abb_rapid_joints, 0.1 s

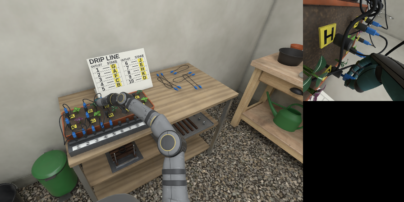R joints 35 59 68 61 -11 25 -121, 737 76 981, 91 -4 -42, 3 100 -2, 7, tips 13 30 105, 19 49 106, 4 50 106. Torso joints 419. Base. Camera -22 106 1544, 71 -32 -63, -40 -91 0
MoveAbsJ [34.6,59.0,68.0,61.4,-10.6,25.0,-120.7], vmax, fine, tool0;
g_MoveTo 6.9;
Set_thumb [12.8,29.6,104.6];
Set_index [19.2,48.8,105.6];
Set_middle [3.7,49.5,105.5];
Set_torso [418.7];
Set_base [0.0,0.0,0.0];

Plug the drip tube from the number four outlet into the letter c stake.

MoveAbsJ [34.7,59.4,67.9,61.6,-10.7,24.9,-120.9], vmax, fine, tool0;
g_MoveTo 0.0;
Set_thumb [16.6,58.8,89.8];
Set_index [16.9,29.1,96.3];
Set_middle [4.1,38.4,100.4];
Set_base [0.1,0.0,0.0];
